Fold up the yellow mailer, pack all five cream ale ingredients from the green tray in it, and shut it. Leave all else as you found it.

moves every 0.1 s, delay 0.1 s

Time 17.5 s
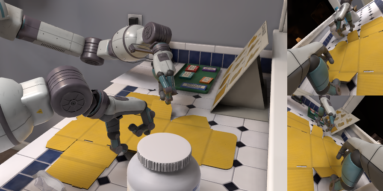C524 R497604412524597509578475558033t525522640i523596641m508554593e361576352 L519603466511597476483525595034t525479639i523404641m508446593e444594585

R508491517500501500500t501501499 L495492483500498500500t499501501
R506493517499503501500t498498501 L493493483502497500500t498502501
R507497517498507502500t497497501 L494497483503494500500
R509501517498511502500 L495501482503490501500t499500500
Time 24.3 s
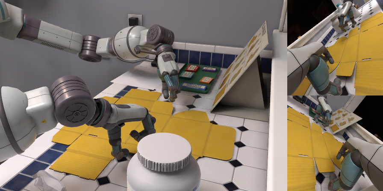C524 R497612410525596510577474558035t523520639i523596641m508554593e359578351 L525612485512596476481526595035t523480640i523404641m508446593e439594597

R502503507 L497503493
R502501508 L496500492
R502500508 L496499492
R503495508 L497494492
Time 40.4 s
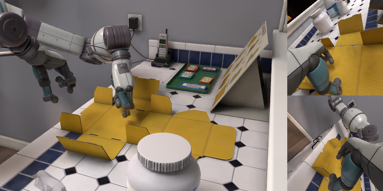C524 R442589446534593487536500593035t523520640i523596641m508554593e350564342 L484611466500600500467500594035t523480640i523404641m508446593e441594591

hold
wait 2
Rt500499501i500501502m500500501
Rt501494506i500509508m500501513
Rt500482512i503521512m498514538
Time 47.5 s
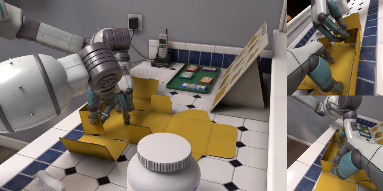C524 R468603437469594512536499593000t523546653i530564654m506565654e377570362 L484614465500600500467500594046t522487653i520395654m509446591e441595591

hold
hold
hold
R501502499499499499500t499513496i499494498m500494497e499495497
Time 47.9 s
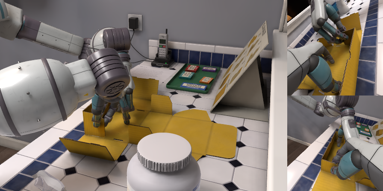C524 R469604436468594513536499593000t522547652i530564654m506566655e378571364 L484614465500600500467500594046t522487653i520395654m509446591e441595591

R500499499t500504499i500498499m500498499
R499497500499498499500t500499500i500500499m500501500
R501494499499498499500i500501500
R507483498t499500500m500501500
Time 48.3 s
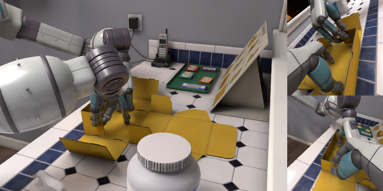C524 R468602436469594511533500594001t523544653i530566654m506566655e378568363 L484614465500600500467500594046t522487653i520395654m509446591e441596591

R514473495t500500499i500501500m500502500
R523471493t500497500i500504500m500504500
R530476491500500499500t499492500i500510500m500510499
R540486488499500497500t499489501i500513501m500512500e523480521
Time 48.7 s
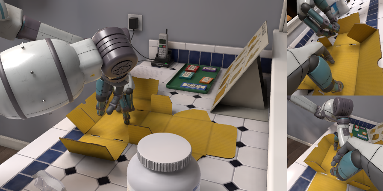C524 R476591433469595511533500594009t522542653i530570654m506571654e385562367 L484614465500600500467500594046t522487653i520395654m509446591e441596591

R548496484498500495500t499488501i500513501m500513500e525481526
R551502483497500494500t500491500i500510500m500510500e527483531
R548507483497500494500t500495500i500506500e526486533
R537513487497500495500t500499500
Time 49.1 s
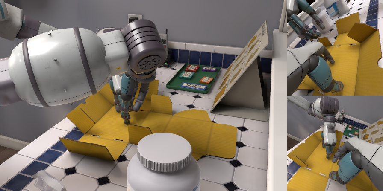C524 R496590426476597509533499594034t521530653i530584654m506585654e396555380 L484614465500600500467500594046t522487653i520395654m509446591e441595591

R523521492498500496500
R513525495t500501500
R508526496
R506526497
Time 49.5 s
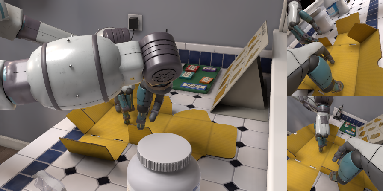C524 R503599424479597508533500594035t521530653i530585654m506586654e400557386 L484614465500600500467500594046t522487653i520395654m509446591e441595591

R505525497
R504516498
hold
hold
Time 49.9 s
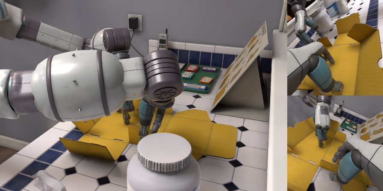C524 R504605423479598507533500594035t521530653i530585654m506586654e400560388 L484614465500600500467500594046t522487653i520395654m509446591e441595591

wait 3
R502502500
hold
hold
R501502500
hold
hold
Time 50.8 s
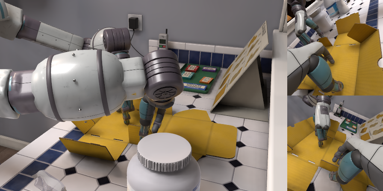C524 R504605423479598507533500594035t521530653i530585654m506586654e400560388 L484614465500600500467500594046t522487653i520395654m509446591e441595591

Rt500504500i499497500m500497500
Rt500505500i499496500m500495500
Rt500505500i500495500
Rt500504500i500495500m500495500
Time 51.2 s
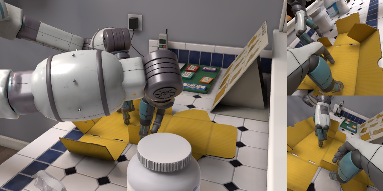C524 R504605423479598507533500594025t522535653i530580654m506581654e400560388 L484614465500600500467500594046t522487653i520395654m509446591e441595591

Rt500504500i500495500m500495500
Rt500504500i500495500m500495500
Rt500504500i500495500m500495500
Rt500504500i500495500m500495500
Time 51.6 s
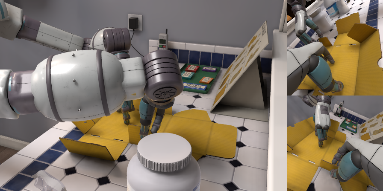C524 R504605423479598507533500594014t522540653i530574655m506575654e400560388 L484614465500600500467500594046t522487653i520395654m509446591e441595591

Rt500504500i500495500m500495500
Rt499504500i500495500m500495500
Rt499504500i500495500m500495500
Rt500505500i500495500m500495500
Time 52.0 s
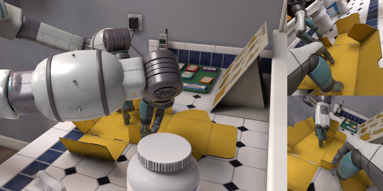C524 R504605423479598507533500594003t521545653i530568655m506568654e400560388 L484614465500600500467500594046t522487653i520395654m509446591e441595591

Rt500505500i500495500m500495500
Rt500501500i500499500m500499500
Rt501510496i500494497m500498498
Rt502519492i499488494m501495496
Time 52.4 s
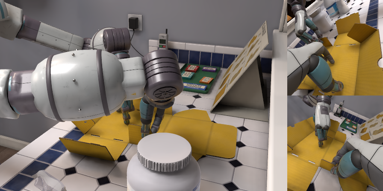C524 R504605423479598507533500594000t521546653i530566655m506567655e400560388 L484614465500600500467500594046t522487653i520395654m509446591e441595591

Rt503525490i499484493m501492496
hold
R499498501499500497500
R494494504497500490500e480502468
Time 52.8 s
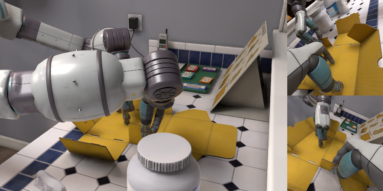C524 R503605424483598506533500594000t521548652i529565654m506566654e399560386 L484614465500600500467500594046t522487653i521395654m509446591e441595591

R488490506495500485500
R484489506495500484500
R482491507495500484500
R482492507495500484500
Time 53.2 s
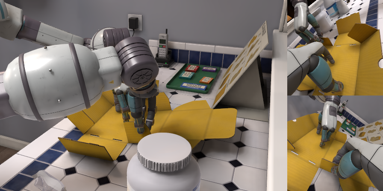C524 R498602425504600498533501594000t521548652i529566654m506566654e386562369 L483614465500600500467500594047t522488653i521396654m509446591e441595591

R482494507496499485500
R481496507496499485500
R480498508496500486500
R480500508496500486500e472504477
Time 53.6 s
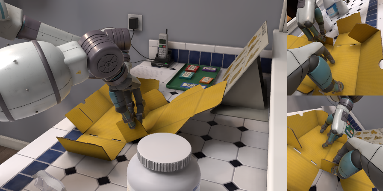C524 R492599428526596490534501594000t521548652i529566655m506566654e374564358 L483614465500600500467500595047t522488653i522396655m509446591e441595591

R480503508496499486500e473504479
R480506507496499486500
R481509507496499487500
R482511507496499488500
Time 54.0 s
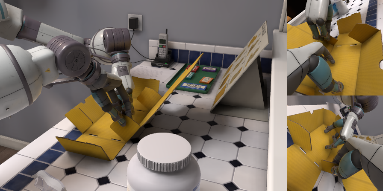C524 R484600430549586483533500594000t520548652i529566655m506565653e363567350 L483614465500600500468500595047t522488653i522396655m509446591e441596591

R484513506497500489500i500483492m500494497
R487514505497500491500
R491515504498499493500
R494516502499499496500
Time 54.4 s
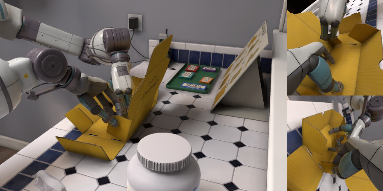C524 R479602432560577479533500594000t520548652i529566654m506565653e355572347 L483614465500600500468500595047t521488653i522396655m509446591e441596591

R497517501499500497500
R498519501499500498500
R500518500499500499500
hold
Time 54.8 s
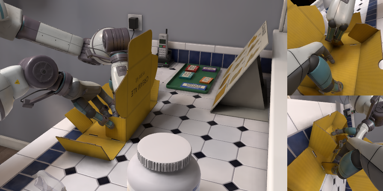C524 R476605433564573478533499595000t520549652i529566654m506565653e352575346 L483614465500600500467500595046t521487653i521395655m509446591e441596591

hold
hold
L504497501500499500500
L505482502500497501500t500503500i500498500m500500501
R505511497 L505467503499496501500t500504500i500497500
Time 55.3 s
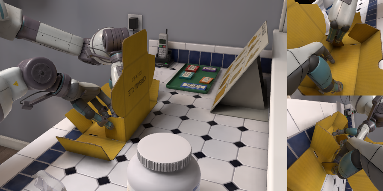C524 R477605434565573478533499595000t520549652i529566654m506565653e352575346 L484610466500600500466500594048t521489653i521395655m509446592e441594591

L502460505499494502500m500500501
L499458510498491504500e506481505
L499457515496488507500
L499465522493483509500
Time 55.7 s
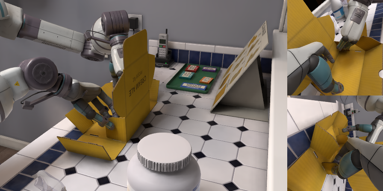C524 R477605433565573478532499595000t520549652i529566654m506565653e352575346 L483592470495600496454501589052t521492653i521392655m509446592e444587593

L499476529490479511500
L500488532487478511500
L500497533485477511500
L500503533484477511500
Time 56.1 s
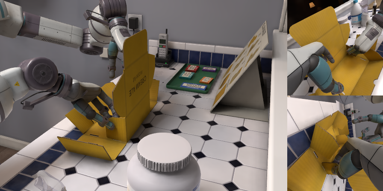C524 R477605433565573478532499595000t520549652i529566654m506565653e352575346 L482585480485596478431506572052t521492653i521392655m509446592e434586610

L500505533485478511500
L499505530486479510500
L499505528487480509500
L499505525489483508500e467471540
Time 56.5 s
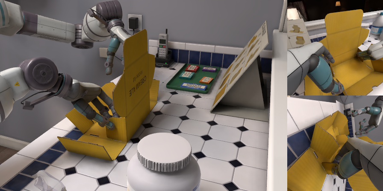C524 R477605433565573479532499595000t520549652i529566654m506565653e352575346 L481585493482586453411506545052t521492653i521392655m509446592e418581630

L500505521490485507500e472456537
L500504518491487506500e477443532
L499504516492488506500e479439528
L500503511495492504500
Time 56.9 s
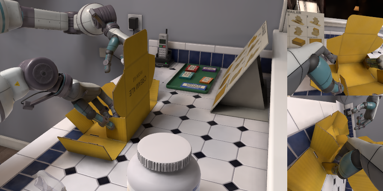C524 R477605433565573478532499595000t519549652i529566654m506565653e352575346 L481586501486577437403502524052t521492653i521392655m509446592e408559644

hold
hold
L502502499
hold
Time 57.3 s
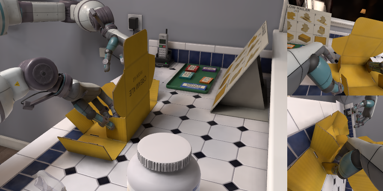C524 R477605433565573478532499595000t519549652i529566654m506565653e352575346 L481586503487574434402500519052t521492653i521392655m509446592e407555645

hold
L502502499
hold
L502502499
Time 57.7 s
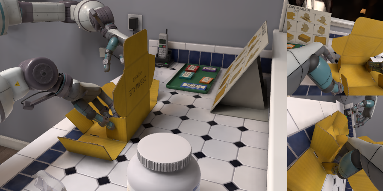C524 R477605433565573478532499595000t519549652i529566654m506565653e352575346 L481586503487574434402500519052t521492653i521392655m509446592e407556645

hold
hold
Lt500502500i500497500m500500501
Lt500513500i501485497m499495513
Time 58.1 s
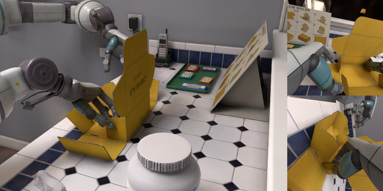C524 R477605433564573478532499595000t519549652i529566654m506565653e352575346 L481587503487574434402500519053t521492653i521392655m509446593e407556645

Lt498529495i504472491m497472537
Lt499540486i507457480m497425544
Lt501535482i507469484m498412526
Lt500523483i504483489m500432502
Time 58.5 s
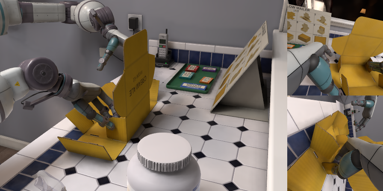C524 R477605433564573478533499595000t519549652i529566654m506565653e352575346 L481586503487574434402500519119t521537639i529347636m505364641e407556645

Lt501511489i502491493m501469493
Li501494495m500484493
Lt501502497
hold
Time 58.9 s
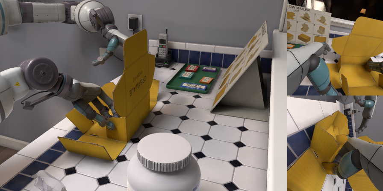C524 R477605433564573478533499595000t519549652i529566654m506565653e352575346 L481586503487574434402500519119t521544631i530341631m506342633e407556645

Lm500498499
L500508497497497501500t500497502i500503503m500503503e499494501
L496523493491493501500t500493506i500507507m500507507e495487505
L491534489486490501500t500490509i500509509m500510509e493496505
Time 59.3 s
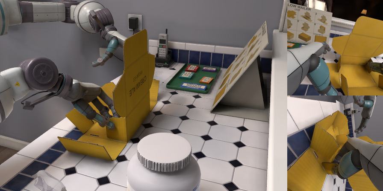C524 R477605433564573478532499595000t519549652i529566654m506565653e352575346 L480590501490571430401500514119t521542632i530344634m506343635e406553646

L489538488486490502500t500490509i500505505m500505505e492526500
L492537488488492503500t500497504i500506504m500505504e488555497
L496537491492495503500t500498502i500504503m500504503
L499534492496497502500
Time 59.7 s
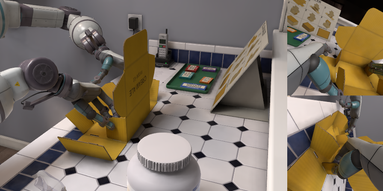C524 R477605433564573478533499595000t519549652i529566654m506565653e352575346 L476605496496557418400498503119t521534640i530352641m506351642e402570645

L505525491499499502500t500498500
L511517489499499503500t500501500
L514505490t500497502i500504502m500502501
L514497493500500502500t500501499i500501500m501500500
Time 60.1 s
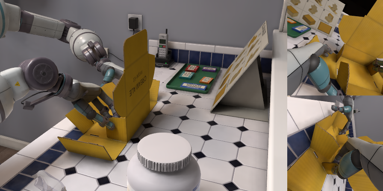C524 R477605433564573478533499595000t519549652i529566654m506565653e352575346 L479612492496555417400495502119t521532641i530354642m506353643e402583640

L513492495501500502500t500500499i500501500m499500500
L513491495500500502500t500496502i500504502m500502501
L513492495500500502500t500501500i500499500m500499500
L515493495500500502500t501502499
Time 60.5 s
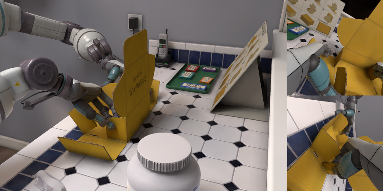C524 R477605433564573478533499595000t519549652i529566654m506565653e352575346 L484608490494555417400493502119t520530642i530356644m506354644e407583638

L515495495500500503500
L516496495t502501499
L517498494501499502500
L516500494501499503500t503501500
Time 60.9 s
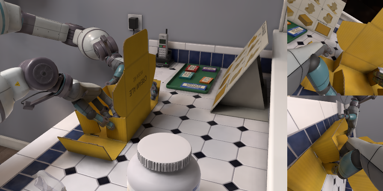C524 R477605433564573478533499595000t519549652i529566654m506565653e352575346 L491606488492556417401489502119t520532641i530354643m506353643e411585634

L511500496
hold
L502501499t503500500
Lt503499500
L502501498500500500500t503500500i500499499m500499499
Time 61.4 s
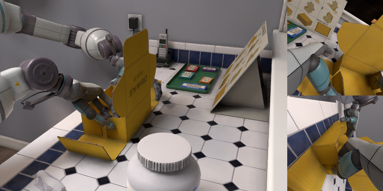C524 R477605433564573478533499595000t519549652i529566654m506565653e352575346 L493606488491556417401488502119t521532641i530354643m506353643e413586632

L502501495500505500500t503501499
L502502492500511500500i500499499
L502501490500514499500
L502501490500515499500
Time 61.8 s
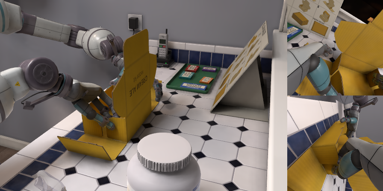C524 R477605433564573478533499595000t519549652i528566654m506565653e352575346 L492606485483555419402489513119t523528643i530353642m506352643e416584630

L501500490500513499500t501506497e511498492
L501501491500511499500t500507496
L500502491500510499500
L499502490499509499500t500502498
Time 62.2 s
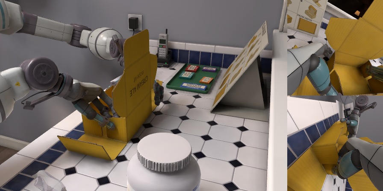C524 R477605433564573478533499595000t519549652i528566654m506565653e352575346 L492606482469556423406491532119t522536639i530352641m506352643e420585627

L499502492499506500500t500499500
hold
Lt500496502i500502501m500502501
Lt500495503
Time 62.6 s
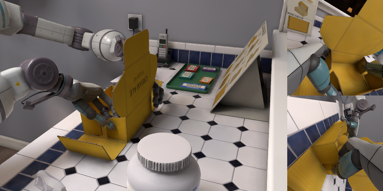C524 R477605433564573478533499595000t519549652i528566654m506565653e352575346 L491606480463555425408491539119t521538637i529353642m506352643e421587625

hold
L501503498
L502503498501500499500
L503503498
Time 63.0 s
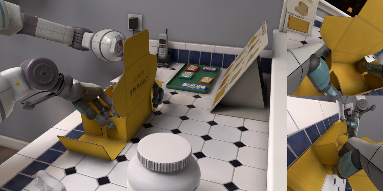C524 R477605433564573478533499595000t519549652i528566654m506565653e352575346 L491606481463555425408491539119t521536638i529354642m506353643e421587625

L503502498
hold
hold
hold
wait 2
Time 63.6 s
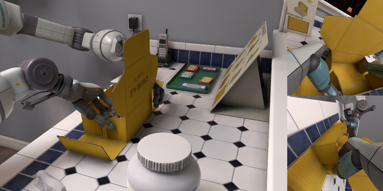C524 R477605433564573478533499594000t519549652i528566654m506565653e352575346 L492606480463555426408491539119t521536638i529354642m506353643e421587624

R502507499500501503500t503513496i500491497m500497499
R502503498500502504500t500501500i500499500m500499500
R503499498501503504500t500499500i500501500m500501500 Lt500497503i501501501
R503495498502503504500
R500487499504503508500t500500499i500500499m500501499 Lm500501500
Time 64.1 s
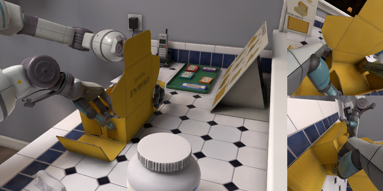C524 R478605433561576477536500593001t519546653i528568655m505566653e354574347 L492606480463556426408491539119t521535639i530354642m506353643e421587624

R497479500507503512500i500501500m500502500e510480500 Lt501496502i499503502m500502501
R495475500509503514500t500496500i500504500m500505500 Lt501495502i499505502m500502501
R495476499509503515500t501491500i500510500m500509501 Lt500495502i499507503m500503502
R495477497509503516500t502488501i501512500m500512501 Lt500495503m500503502
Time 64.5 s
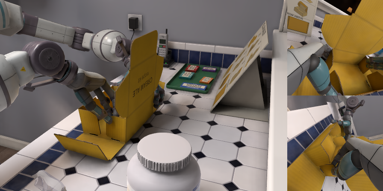C524 R475596433546587483540496592006t519544652i528571654m505570653e357566347 L492606480463556425408492539119t521532641i530355643m506355644e421587624

R495477495510504515500t502488501i501512500m500513501 Lt500494503i500506503m500503502
R492478490511505514500t501488500i501511500m500512500 Li500505503m500503501
R488480482513507513500t500491500i501509500m500510500 Lt500494502i500505503m500503501
R481486470516509509500e471501484 Lt500495502i499505503m500503502
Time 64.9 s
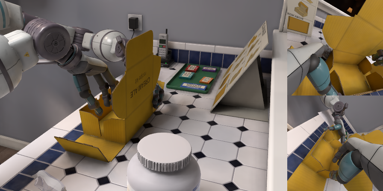C524 R472587430526596496547491588037t521529653i529586654m505586654e357563346 L492606480464556425408492539119t522529643i530358645m506358646e421587624

R476493459517512505500 Lt500495502i499506503m500503502
R473495453518514503500i500501500 Lm500504502
R475496456517513503500 Lt499496502i499506503m500504502
R485498472510508502500 Lt499496502m500504502
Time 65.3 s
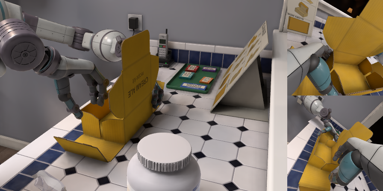C524 R460583413520596519564473572045t521525653i530590654m505590654e336567337 L492606480464556425408492538119t521525644i530361647m506361648e421587625

Lt500496502
R501501501500500500500 L501502501500501501500t500496502i500505502m500504502
Lt500496501
Lt498496501i499505502
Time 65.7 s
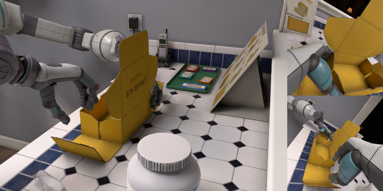C524 R459582411520596521566471569045t521525653i530590654m505590654e333567336 L492606480463556425408492539119t522523646i531363648m506363650e421587624

Li499506502m500503501
hold
R500500500
R499500500
hold
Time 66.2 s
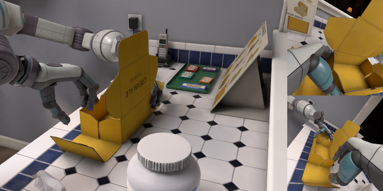C524 R458582410520596521566471569045t521525653i530590654m505590654e332567336 L492606480463556426408492539119t522522646i531363649m506363650e421587624

hold
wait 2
Rt500496501i499506501m501495498
Rt500484502i497519502m501480485
Rt501475502i494526501m502466461 Li498506502m501504501
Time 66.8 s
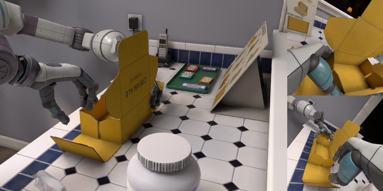C524 R458582410520596521566471569048t521522654i529595655m506587652e332567336 L492606480463556426408492539119t522522646i531363649m506363650e421587624

Rt501468498i493530497m502473451
Rm502487459
Rt500487497i498510497m501497482
Ri499503499m500499493
